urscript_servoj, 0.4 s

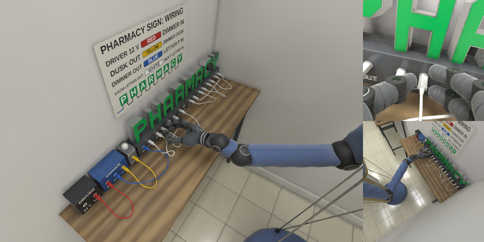R joints 3 8 -35 99 33 -26 85, 827 -31 886, 96 3 -27, 6 -99 13, 15, tips 0 -20 177, 15 16 178, -15 18 178. Torso joints 880. Base. Camera 427 470 1608, 38 -58 -72, -83 -56 1
servoj([0.0563, 0.1361, -0.6151, 1.7277, 0.5759, -0.4567, 1.4864])
rq_move(230)
set_thumb([0.000, -0.020, 0.177])
set_index([0.015, 0.016, 0.178])
set_middle([-0.015, 0.018, 0.178])
set_torso([0.880])
set_base([0.000, 0.000, 0.0000])

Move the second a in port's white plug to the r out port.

servoj([0.0555, 0.1356, -0.6151, 1.7320, 0.5784, -0.4591, 1.4818])
rq_move(234)
set_thumb([0.000, -0.019, 0.177])
set_index([0.015, 0.017, 0.179])
set_middle([-0.015, 0.017, 0.178])
